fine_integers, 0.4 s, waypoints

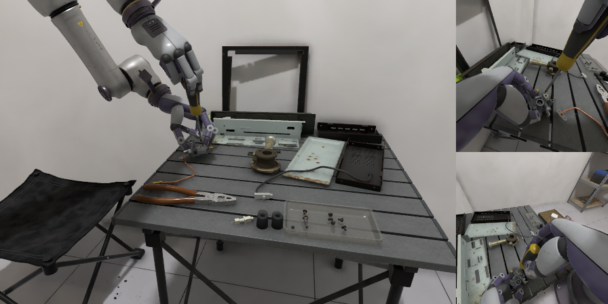R 566 23 184, 42 -1 -91, -22 -97 -9, 19, tips 13 33 136, 24 69 138, 5 67 137, -11 28 71. L 601 62 23, -30 -55 -78, -88 48 0, 30, tips 17 -29 136, 24 -73 137, 6 -79 137, -11 -28 70. Camera 145 -487 320, 66 63 -40, 69 -72 -1
56565,2318,18408,-30053,3682,-6624,1861,1337,3291,13598,2404,6895,13772,550,6708,13699,-1102,2795,7059,60141,6216,2289,12896,-21702,4487,3036,1686,-2915,13615,2447,-7331,13682,550,-7871,13733,-1102,-2797,7043

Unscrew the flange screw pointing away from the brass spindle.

56960,2347,18518,-30174,3692,-6048,383,1358,4846,13193,2405,6123,13629,550,5814,13313,-1095,2796,7086,59949,6102,1827,12896,-21708,4450,1526,1386,-4917,13014,2546,-6866,13576,450,-6171,13033,-1097,-2846,7055
